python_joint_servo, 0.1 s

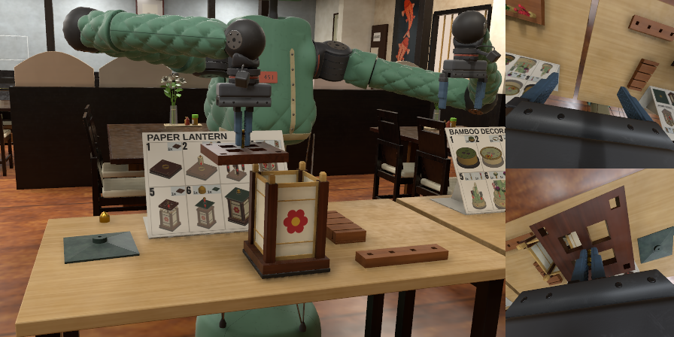R joints 101 52 -101 96 -84 86 -132, 829 -330 304, 0 0 -100, -9 -100 0, 7. L joints 65 57 -46 115 86 -116 52, 687 345 367, 0 0 -100, 0 -100 0, 110. Torso joints 689. Base. Camera 1858 -632 473, -93 30 -21, 30 95 3
right.servo_j([1.769, 0.903, -1.771, 1.671, -1.459, 1.504, -2.297])
right.gripper.move(0.007)
left.servo_j([1.133, 0.987, -0.805, 2.008, 1.504, -2.018, 0.911])
left.gripper.move(0.110)
torso.move(0.689)
base.move(0.000, 0.000, 0.000)

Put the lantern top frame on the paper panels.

right.servo_j([1.767, 0.846, -1.769, 1.705, -1.455, 1.493, -2.190])
right.gripper.move(0.000)
left.servo_j([1.127, 0.988, -0.807, 2.009, 1.499, -2.012, 0.909])
torso.move(0.693)
